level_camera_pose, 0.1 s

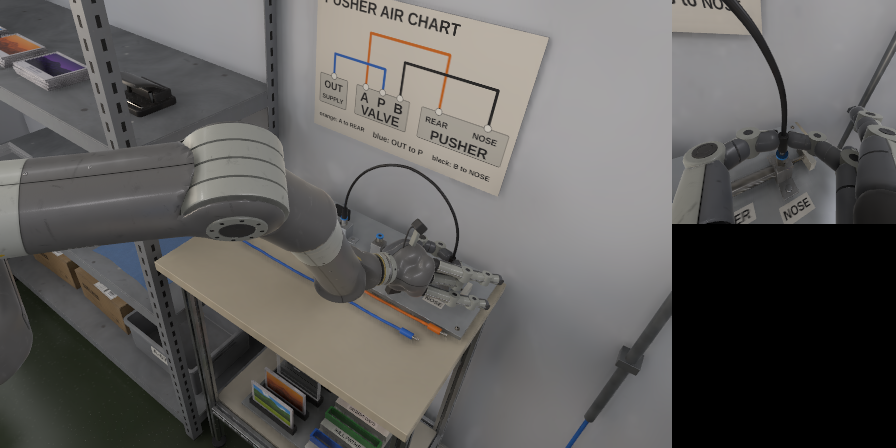R 281 665 727, 87 25 43, 45 0 -89, 6, tips 0 -17 156, 30 95 177, 0 12 159, -30 98 175. Camera 752, 3 63 78, 100 -5 0
R570666432587525543545500411006t500500500i500500500m500500500r500500500

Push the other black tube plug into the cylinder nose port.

R570670432587525543545500411000t500513493m500478486
